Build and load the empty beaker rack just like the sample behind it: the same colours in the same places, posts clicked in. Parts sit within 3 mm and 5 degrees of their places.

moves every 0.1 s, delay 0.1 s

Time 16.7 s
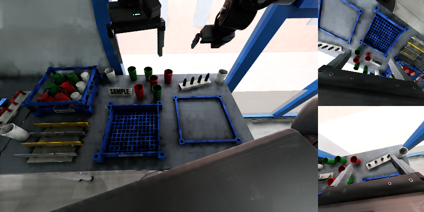C554 R556570389497577564600500504110e614507326 L489550334500600500404500471110e450472276 E483554

hold
R498500501499501500460 L492498497500498500460
R496503503499501500460e493494502 L484498493500495500460
R493518505498500500460e490501507 L471510487500490500460
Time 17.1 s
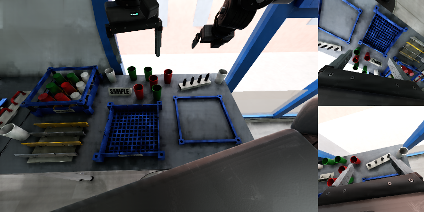C554 R556570390498577563600500504098e613507327 L486549333500600500405500469098e448471276 E483554

R490535507496500500460e488512514 L460523481500487500460
R487550511495500499462e484522521 L452532478500485500460
R486558515494500499500e480526524 L449535478500483500460
R486564514494500500500e479530524 L448538478500483500471
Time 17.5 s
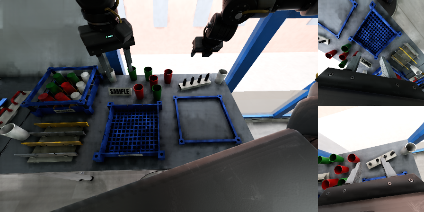C554 R551586394498581559600500504047e608511332 L469559326500600500413500451048e431471276 E483554

R486564511494500500500 L449538478500483500500
R488559509495500500500 L450537477499483500500e454514497
R490552508496500500500 L449537477499483500500e456515495
R494539505 L450536478500483500500e451524497
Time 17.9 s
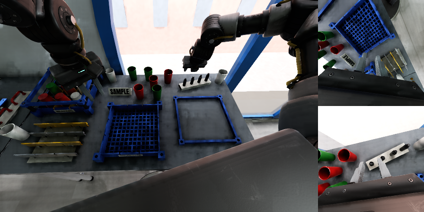C554 R546613399499586551600499503038e599524342 L448576316500600500428500430026e409476275 E483554

R497526502499500501500 L450537478500483500500e446532497
R499513501 L449537477500483500500e443539494
L448536476500483501500e442545490
R500500499 L448536477500483501500e445547484
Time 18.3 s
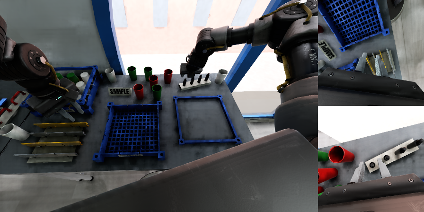C554 R545623400498587550600500503038e595532345 L426592307501600500448500414026e386489273 E483554

L449537477500483501500e450547478
L449537476500483500500e453550471
L449537475500483500500e456549464
L448538476500483501500e464543462
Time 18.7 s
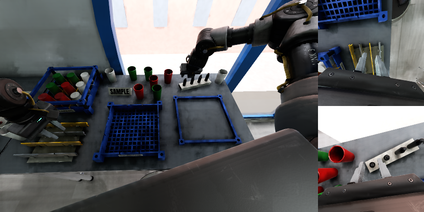C554 R545622400498587550600500503038e596532345 L403608296501600500472500404026e363510263 E483554

L450538478500483501500e472534461
L454536480500484501500e477535462
L459532482500486501500e482535465
L472527488500491500500
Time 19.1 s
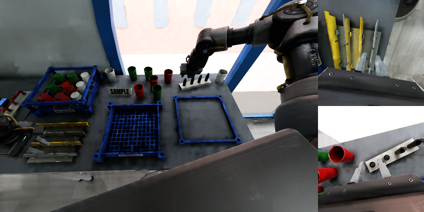C554 R545622400498587550600500503038e596532345 L383624287500600500496500400026e350527247 E483554

L485522494500495500500
L495512499
hold
hold
